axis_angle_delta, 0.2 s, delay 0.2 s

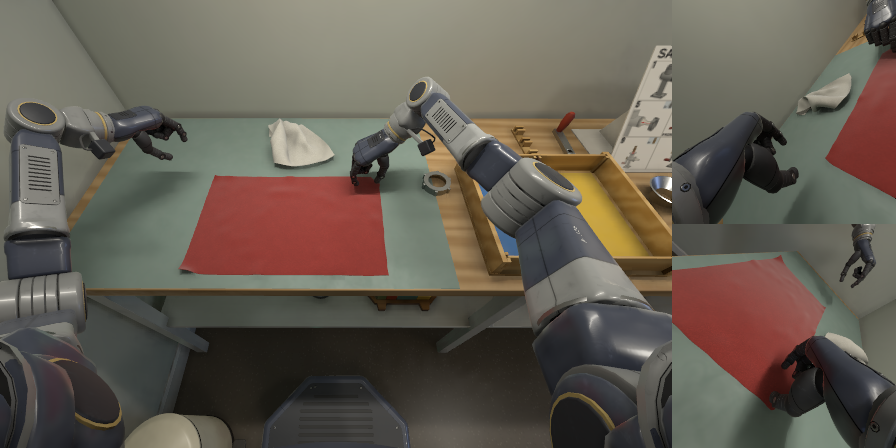R 623 -79 888, 0 0 -100, -16 99 0, 24, tips 15 20 124, 15 74 125, 7 44 74, -10 40 66, -21 39 59. L 643 384 982, 28 -20 -94, -77 54 -34, 24, tips 15 -20 124, 15 -74 126, 7 -43 74, -10 -40 66, -21 -39 59. Base. Head 0 55. Camera 107 1 1430, 57 0 -82, 0 -100 0

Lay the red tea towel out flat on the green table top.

right position: -0.1 0.1 -1.3; rotation: -0.04 0.13 0.99 0.6; gripper: 3.2; thumb: 0.0 -0.5 0.0; index: 0.0 0.4 0.0; middle: 0.0 0.0 0.0; ring: 0.0 0.0 0.0; little: 0.0 0.0 0.0
left position: 0.0 0.0 0.0; thumb: 0.0 0.0 0.0; index: 0.0 0.1 0.0; middle: 0.0 0.0 -0.1; ring: 0.0 0.0 -0.1; little: 0.0 0.0 0.0
